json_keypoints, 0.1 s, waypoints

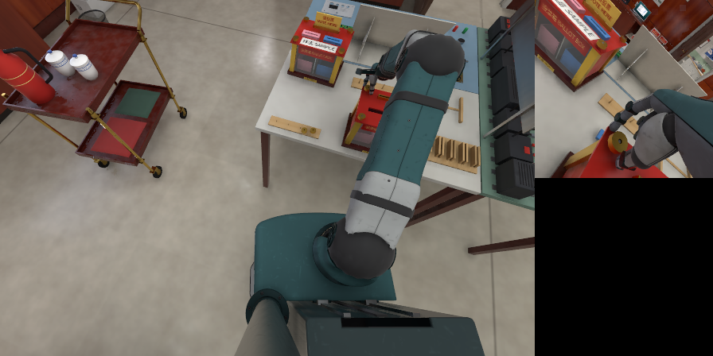R 722 -241 1005, 0 -1 -100, 94 -35 0, 9, tips -1 29 125, 31 63 125, 6 44 70. Base. Head 0 66. Camera 0 173 1716, 41 0 -91, 0 -100 0
{"arm": {"points": [722.4, -239.4, 1124.9, 708.4, -235.9, 1004.9, 735.8, -246.0, 1005.0], "thumb": [-1.3, 29.4, 124.6], "index": [30.7, 63.2, 125.3], "middle": [6.3, 44.0, 69.8]}, "base": [0.0, 0.0, 0.000], "head": [-0.001, 1.151]}

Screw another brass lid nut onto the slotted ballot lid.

{"arm": {"points": [722.8, -239.6, 1125.6, 711.7, -237.8, 1005.6, 732.8, -245.3, 1005.6], "thumb": [-0.3, 34.4, 124.6], "index": [30.7, 58.2, 124.3], "middle": [6.3, 43.9, 69.0]}, "base": [0.0, 0.0, -0.001], "head": [-0.013, 1.142]}
